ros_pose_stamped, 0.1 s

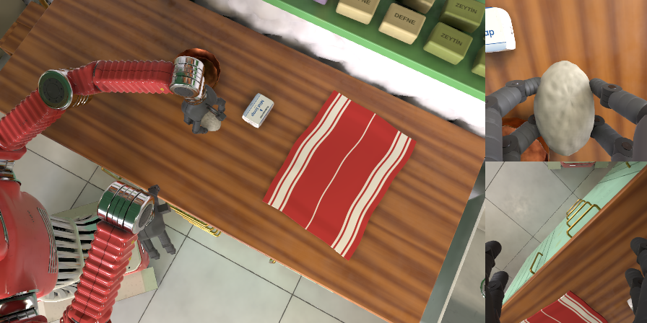R 535 -100 256, 0 0 -100, 0 100 0, 126, tips 18 -74 147, 18 74 147, -18 74 147, -18 -74 147. L 715 163 110, 9 -7 -99, -84 -54 -4, 43, tips 19 30 146, 18 -29 146, -18 -10 141, -18 11 141. Camera 698 -246 1159, 7 24 -97, 96 -29 0
right_pose: {position: {x: 0.5346, y: -0.0999, z: 0.2557}, orientation: {x: 0.000, y: -1.000, z: 0.000, w: 0.001}}
right_gripper: {position: 0.1261}
right_thumb: {thumb_x: 0.0184, thumb_y: -0.0738, thumb_z: 0.1467}
right_index: {index_x: 0.0184, index_y: 0.0736, index_z: 0.1467}
right_middle: {middle_x: -0.0184, middle_y: 0.0736, middle_z: 0.1467}
right_ring: {ring_x: -0.0184, ring_y: -0.0736, ring_z: 0.1467}
left_pose: {position: {x: 0.7154, y: 0.1627, z: 0.1103}, orientation: {x: 0.875, y: -0.481, z: 0.056, w: 0.009}}
left_gripper: {position: 0.0427}
left_thumb: {thumb_x: 0.0186, thumb_y: 0.0297, thumb_z: 0.1463}
left_index: {index_x: 0.0184, index_y: -0.0290, index_z: 0.1459}
left_middle: {middle_x: -0.0184, middle_y: -0.0097, middle_z: 0.1413}
left_ring: {ring_x: -0.0184, ring_y: 0.0109, ring_z: 0.1411}

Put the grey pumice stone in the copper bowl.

right_pose: {position: {x: 0.5345, y: -0.1002, z: 0.2556}, orientation: {x: 0.000, y: -1.000, z: 0.000, w: 0.000}}
left_pose: {position: {x: 0.7125, y: 0.2153, z: 0.1155}, orientation: {x: 0.909, y: -0.414, z: 0.052, w: 0.006}}
left_gripper: {position: 0.0277}
left_thumb: {thumb_x: 0.0184, thumb_y: 0.0155, thumb_z: 0.1429}
left_index: {index_x: 0.0184, index_y: -0.0099, index_z: 0.1407}
left_middle: {middle_x: -0.0184, middle_y: -0.0083, middle_z: 0.1412}
left_ring: {ring_x: -0.0184, ring_y: 0.0105, ring_z: 0.1410}
